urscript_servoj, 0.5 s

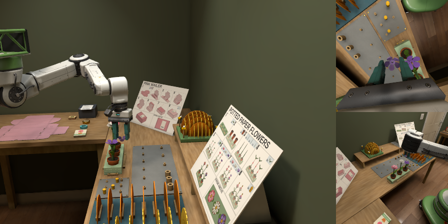R joints 12 102 95 126 84 79 36, 512 -410 965, 0 -1 -100, -12 99 -1, 40. Torso joints 373. Base. Camera -579 -1016 1445, 90 32 -29, 33 -94 -1
servoj([0.2091, 1.7735, 1.6557, 2.1990, 1.4632, 1.3790, 0.6316])
rq_move(146)
set_torso([0.373])
set_base([0.000, 0.000, 0.0000])

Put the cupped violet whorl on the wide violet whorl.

servoj([0.0182, 1.7816, 1.6452, 2.3082, 1.4658, 1.3729, 0.7128])
rq_move(147)
